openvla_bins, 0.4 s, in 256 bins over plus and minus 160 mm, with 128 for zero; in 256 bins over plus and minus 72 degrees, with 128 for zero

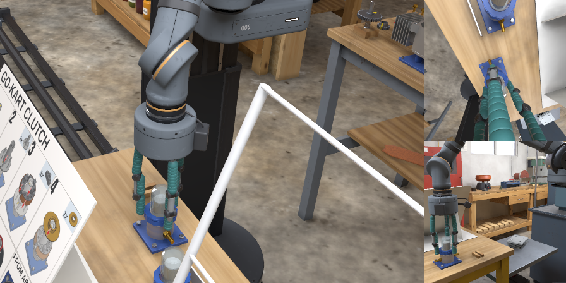R -91 120 1116, -8 83 54, -58 40 -71, 56. Camera 772, 8 -84 -54

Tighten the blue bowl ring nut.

128 128 128 124 170 155 100
